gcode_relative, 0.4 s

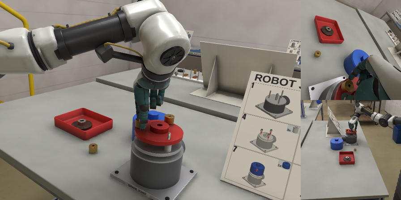R 497 -586 151, 0 1 -100, 70 72 0, 18, tips 15 24 124, 15 71 126, 6 43 74, -10 41 65, -22 40 60. Base. Camera 80 -902 387, 77 54 -33, 60 -80 8

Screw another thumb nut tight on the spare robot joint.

G91 G1 X-0.5 Y-0.2 Z0.1 A0.0 B0.0 C0.0 S10.6
M100 (thumb) -0.1 5.2 0.0
M100 (index) 0.1 -6.6 0.0
